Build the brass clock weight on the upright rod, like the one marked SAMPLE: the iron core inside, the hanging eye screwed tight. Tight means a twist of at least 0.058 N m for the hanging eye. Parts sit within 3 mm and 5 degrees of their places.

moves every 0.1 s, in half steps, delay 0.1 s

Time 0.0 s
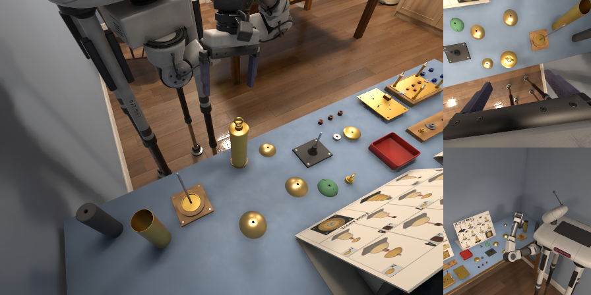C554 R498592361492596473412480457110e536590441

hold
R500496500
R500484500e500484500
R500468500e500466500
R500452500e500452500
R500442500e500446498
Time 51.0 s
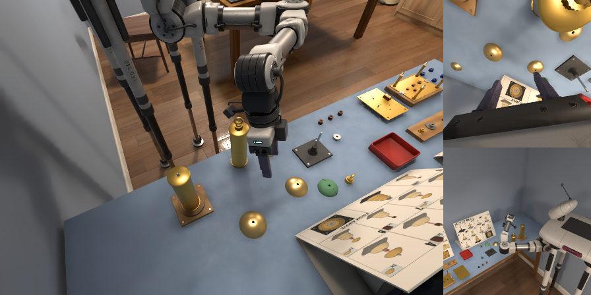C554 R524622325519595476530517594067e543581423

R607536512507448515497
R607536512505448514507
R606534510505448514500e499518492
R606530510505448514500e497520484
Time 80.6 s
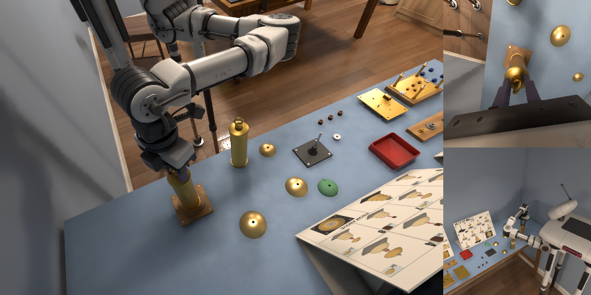C554 R466613315500600500582500443034e527572380

R500500500500496500500
R500500500500466500500
R500500500500424500500
R500500500500396500500
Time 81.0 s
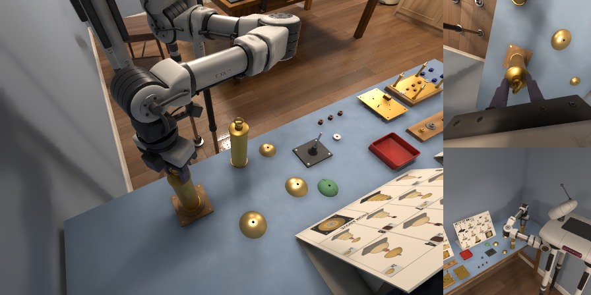C554 R466613315500600500590500456035e527571380

R500500500500388500500
R502500500500388500500
R500500500500388500500
R500500502500388500500
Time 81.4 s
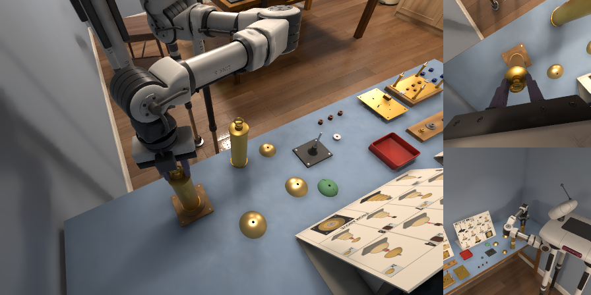C554 R466613315500600500595500530035e527568381

R500500502500388500500
R500498500500388500500
R500500500500388502500
R500500500500388502500
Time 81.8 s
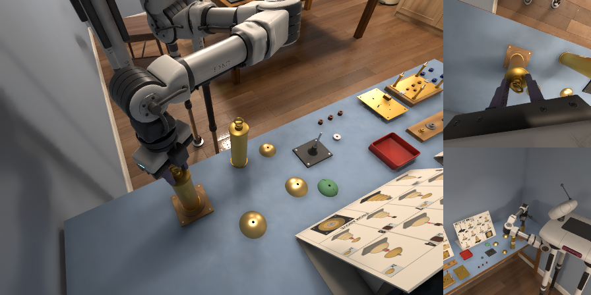C554 R466613315500600500538500592035e526562382

R500500500500388500500
R500500500500388500500
R500500500500388500500
R502500500500388500500
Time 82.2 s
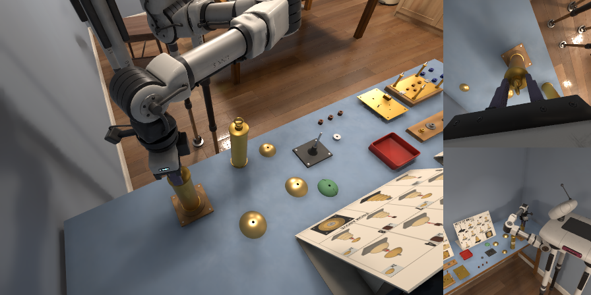C554 R466613315500600500472500596035e526559383

R500500500500388500500
R500500500500388500500
R500500498500388500500
R500500500500388500500e494476506
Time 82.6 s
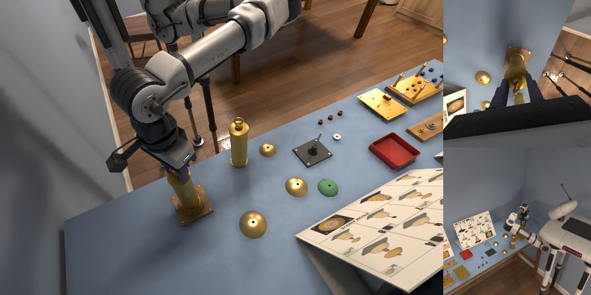C554 R467613315500600500413500549035e525553384

R500498500500388500500e502502502
R500498500500388500500
R502500500500388500500e500494502
R500500500500388500500e502504500
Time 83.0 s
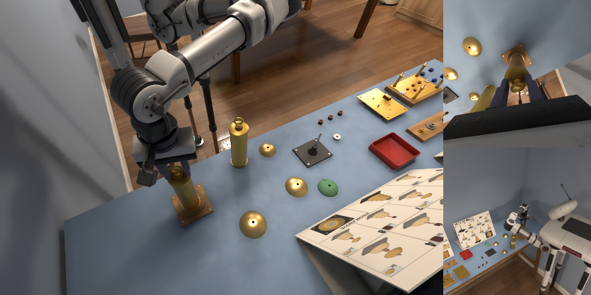C554 R467613315500600500406500465035e524550385

R498500502500388500500e502508498
R498502500500388500500e500504498
R500500500500388498500e500504498
R500500500500388500500
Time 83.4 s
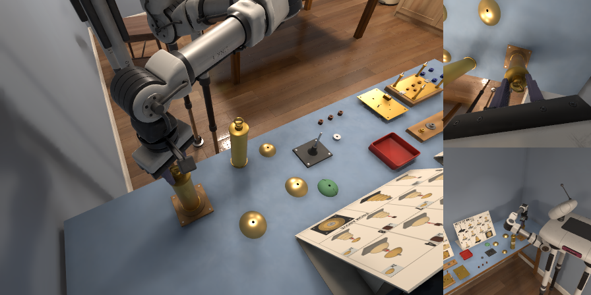C554 R467613315500600500448500414035e524551384

R500500500500388500500
R502500500500388500500e492470505
R500500500500390500500
R500500500500422500500
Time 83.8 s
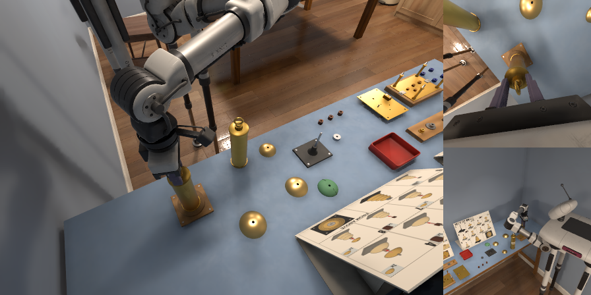C554 R467613315500600500523500403035e523548385

R500500500500464500500
hold
R500498500500500500476
hold
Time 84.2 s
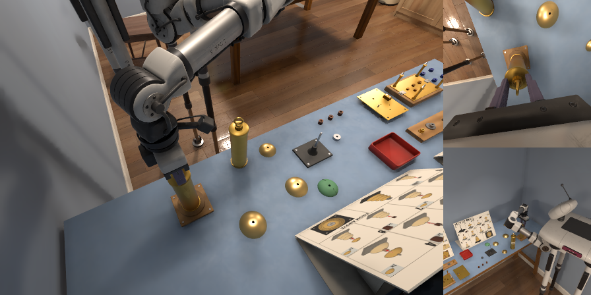C554 R467613315500600500547500412035e522545386

R500500500
hold
hold
hold
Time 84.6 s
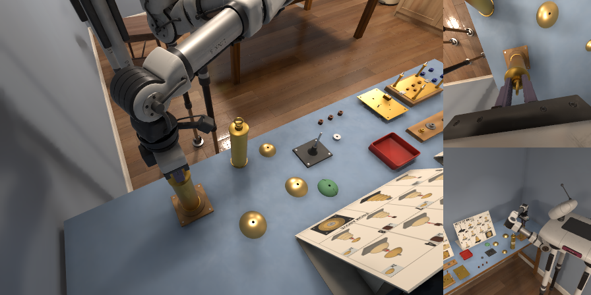C554 R467613315500600500547500411021e522545386

R500500500500504500500
R500500500500538500500
R500500500500582500500
R500500500500610500500
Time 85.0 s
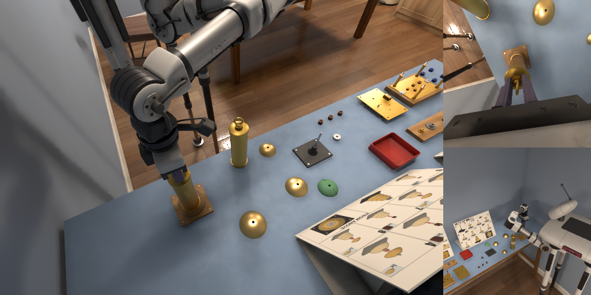C554 R467613315500600500532500405020e523546385

R498500500500618500500e513542493
R498500500500618500500
R498500500500620500500
R500500500500620500500
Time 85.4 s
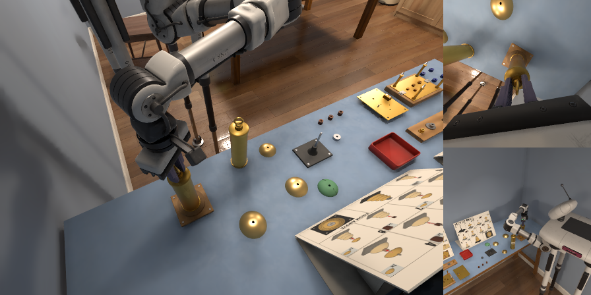C554 R467613315500600500454500411020e525553384

R500500500500620500500
R500500500500620500500
R500500500500620500500
R500500502500620500500
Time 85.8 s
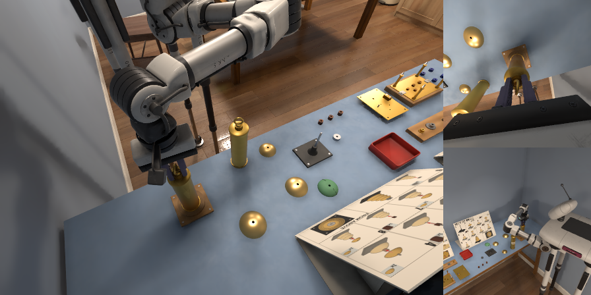C554 R467613315500600500403500475020e526559383

R500502502500618500500
R500500500500618500500
R500500500500620500500
R500500500500620500500e501530492
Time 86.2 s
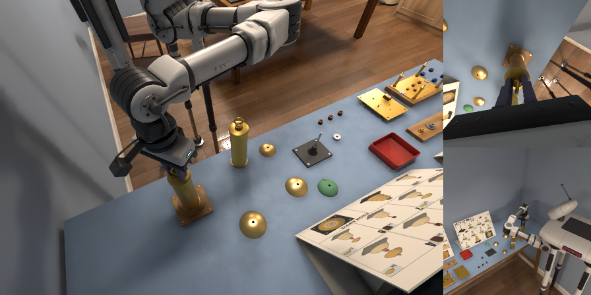C554 R466613314500600500415500553020e526563382

R500500500500620500500
R500500500500620500500
R500500500500620500500
R500500500500620500500e500502500
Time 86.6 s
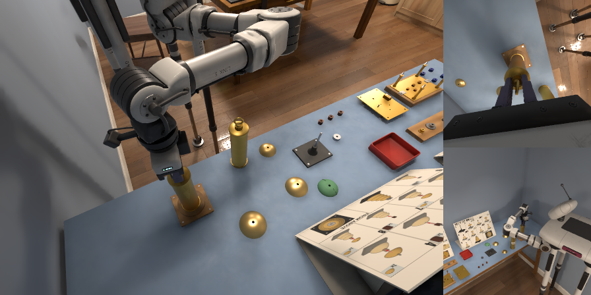C554 R466613315500600500482500598020e527568381

R500500500500620500500e500484504
R500500500500618500500
R500500502500618500500
R502500502500620500500
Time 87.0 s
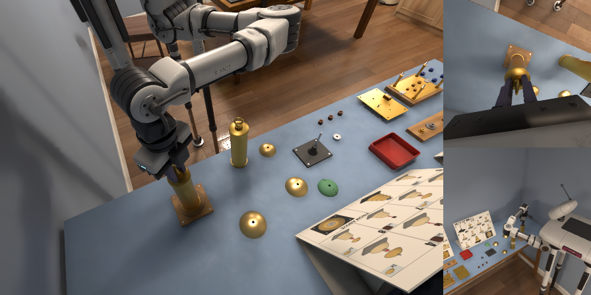C554 R466613315500600500559500580020e527568381

R502500502500620500500e500502500
R500500500500620500500e500482504
R500500500500620500500
R500500500500620500500
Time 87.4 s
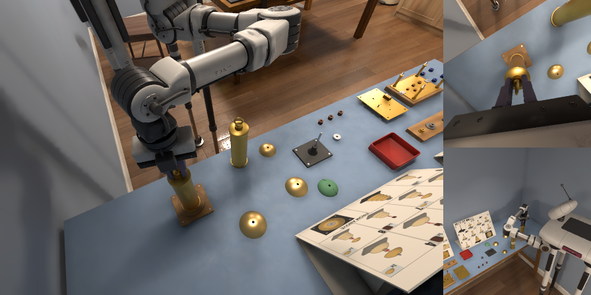C554 R466613315500600500599500511020e527568381

R500500500500616500500
R500500500500584500500
R500500500500544500500
R500500500500514500500
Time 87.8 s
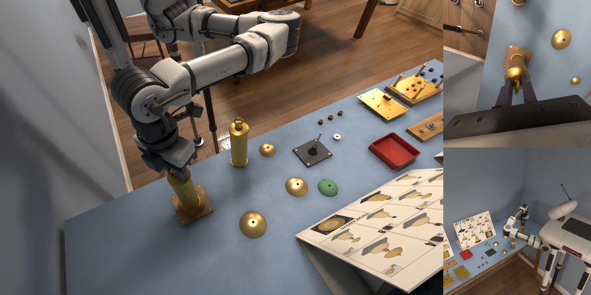C554 R466613315500600500584500446020e527570381

hold
hold
R500500500500500500515
hold
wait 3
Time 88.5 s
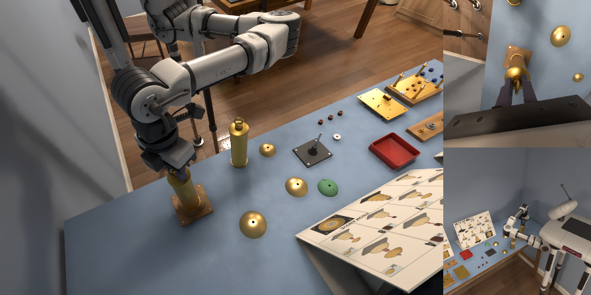C554 R466613315500600500583500444024e527570381

hold
R500500500500484500500
R500500500500444500500
R500500500500406500500
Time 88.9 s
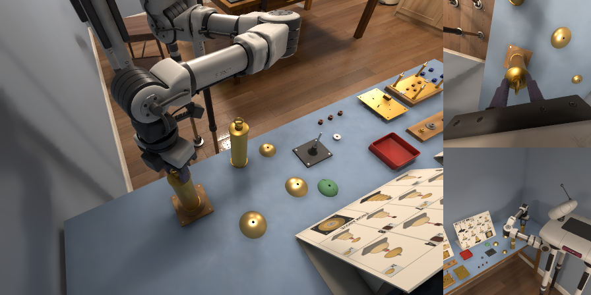C554 R466613315500600500586500450035e527570381

R500498500500388500500
R500498500500384500500
R500500500500384500500
R500500500500386500500
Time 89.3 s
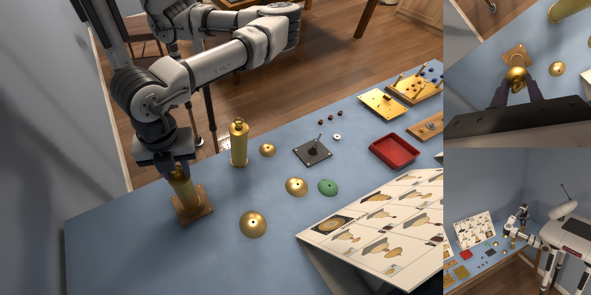C554 R466613315500600500597500523035e527566381

R500500500500386500500
R500500500500386500500
R500500500500384500500
R500500500500386500500
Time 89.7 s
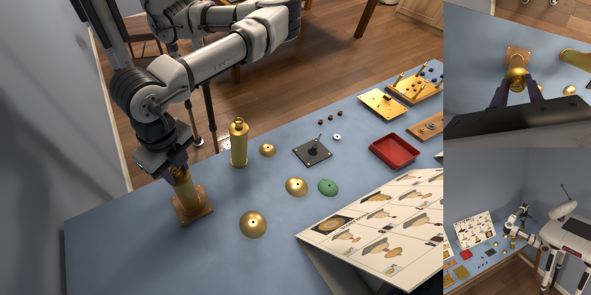C554 R466613315501600500552500585035e526562382

R500500500500386502500
R500498500500386500500
R500498500500384500500
R500500500500384500500e496478504
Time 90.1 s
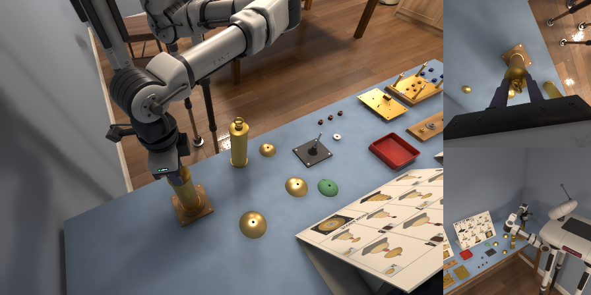C554 R466613315500600501476499597035e525557383

R500500500498386500500
R500500500500386500500
R500500500500386500500e496488502
R500500500500386500500e502506500
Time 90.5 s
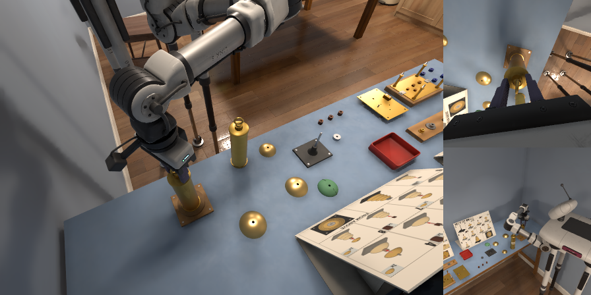C554 R467613315500600501414500551035e524552384

R500502500500386500500
R500500500500384500500e500496502
R500498500500384500500e500500500
R500500500500386500500
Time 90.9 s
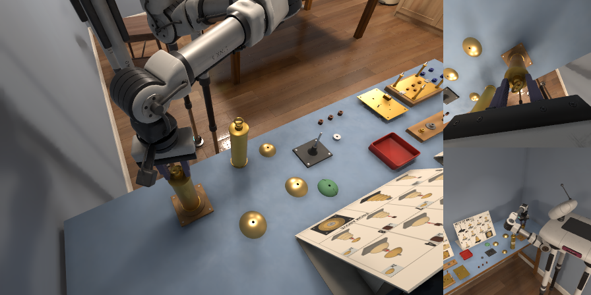C554 R467613315500600500403500475035e524551384

R500500500500386500500e502506500
R500500500500386500500e502504500
R500500500500386500500
R500500500500386498500e500500500
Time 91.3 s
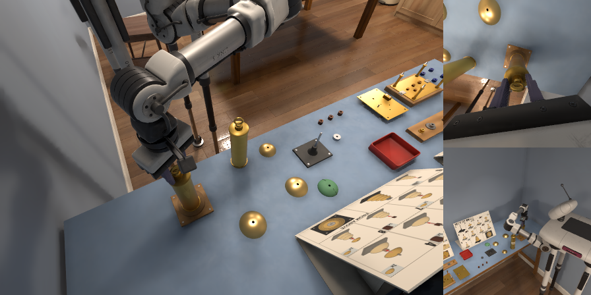C554 R467613315499600500449500414035e524552384

R500500500500384500500e500506498
R498502500500400500500
R500498498500442500500
R498498502500480500500
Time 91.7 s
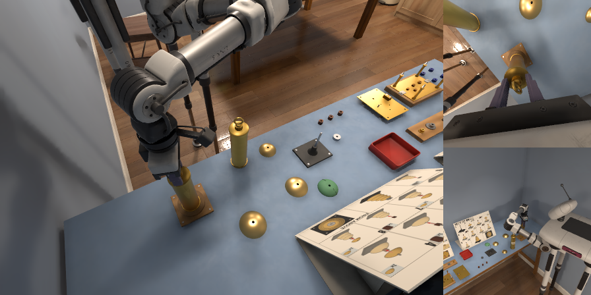C554 R466613315500600500521500402035e524550385

hold
R502500500500500500476
hold
R500500500
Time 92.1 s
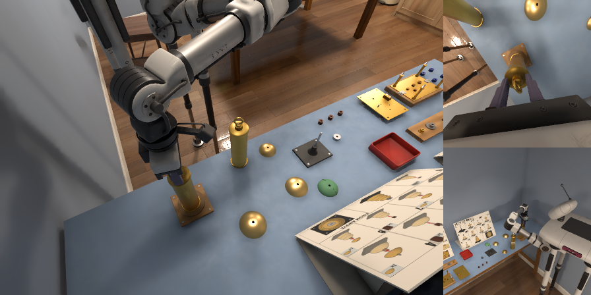C554 R466613315500600500522500403035e524550385

hold
hold
hold
R500502500500518500500
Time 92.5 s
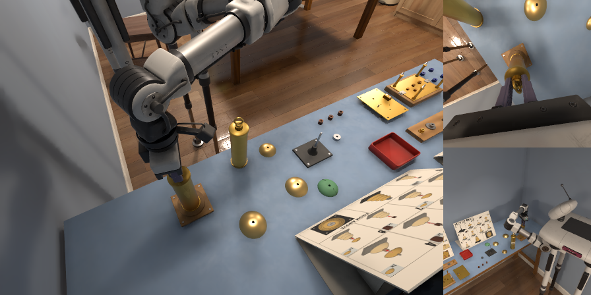C554 R466613315500600500522500403020e524550385

R500502500500560500500
R500502500500598500500
R500502500500616500500
R500502502500620500500e509538493
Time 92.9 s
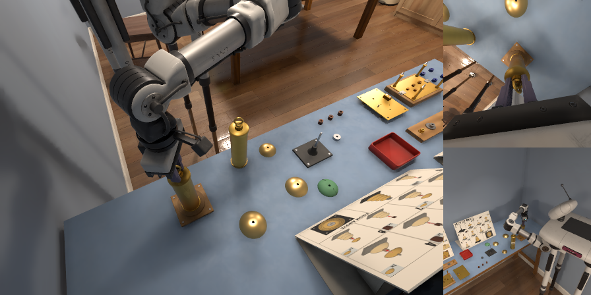C554 R467613315500600500478500403020e524552384

R500502502500620500500
R500502502500620500500
R500502500500620500500
R498502500500622500500
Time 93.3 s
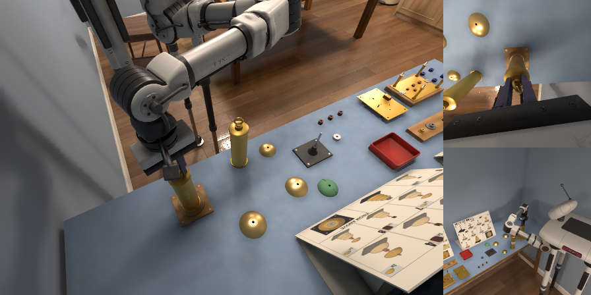C554 R467613315500600500413500450020e526559383

R498502500500622500500
R500502500500620500500
R500502500500620500500
R500502500500620500500e502530494
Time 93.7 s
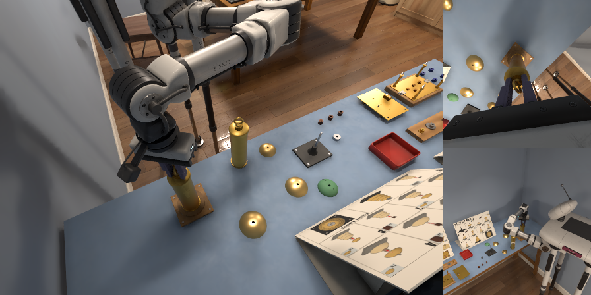C554 R467613315500600500405500530020e526563382

R500502502500620500500
R500502500500620500500
R500502500500620500500
R500502500500610500500
